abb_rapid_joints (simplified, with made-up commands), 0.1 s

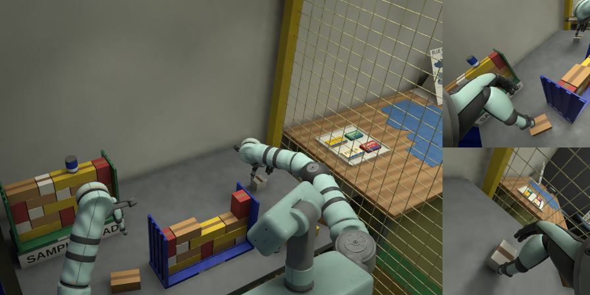R joints 99 47 -101 47 105 -98 146, 691 -384 67, 16 0 -99, 1 -100 0, 62, tips 13 2 105, 17 76 106, 4 77 106. L joints 64 63 -2 106 131 -130 87, 499 261 276, -13 -30 -95, -98 20 7, 63, tips 13 -1 105, 18 -77 106, 3 -77 105. Torso joints 197. Base. Camera -393 556 1188, 67 -46 -58, -53 -84 5
T_ROB_R: MoveAbsJ [99.3,47.1,-100.9,46.9,105.1,-97.5,146.3], v10, fine, tool0;
T_ROB_R: g_MoveTo 62.0;
T_ROB_R: Set_thumb [12.8,1.9,104.7];
T_ROB_R: Set_index [17.4,76.5,105.5];
T_ROB_R: Set_middle [3.9,76.6,105.8];
T_ROB_L: MoveAbsJ [63.9,63.0,-1.8,105.6,130.7,-130.2,86.7], v10, fine, tool0;
T_ROB_L: g_MoveTo 63.0;
T_ROB_L: Set_thumb [12.8,-1.4,104.6];
T_ROB_L: Set_index [18.0,-77.3,105.7];
T_ROB_L: Set_middle [3.3,-76.7,105.3];
Set_torso [197.3];
Set_base [0.0,0.0,0.0];

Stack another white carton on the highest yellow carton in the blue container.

T_ROB_R: MoveAbsJ [98.0,46.2,-100.9,46.0,104.3,-96.3,146.2], v60, fine, tool0;
T_ROB_R: g_MoveTo 61.9;
T_ROB_R: Set_thumb [13.0,2.2,104.7];
T_ROB_R: Set_index [17.4,75.5,105.5];
T_ROB_R: Set_middle [3.9,76.0,105.8];
T_ROB_L: MoveAbsJ [63.9,63.0,-1.8,105.5,130.7,-130.2,86.6], v10, fine, tool0;
T_ROB_L: g_MoveTo 63.1;
T_ROB_L: Set_thumb [12.8,-1.6,104.6];
T_ROB_L: Set_index [17.9,-76.7,105.6];
T_ROB_L: Set_middle [3.3,-76.0,105.3];
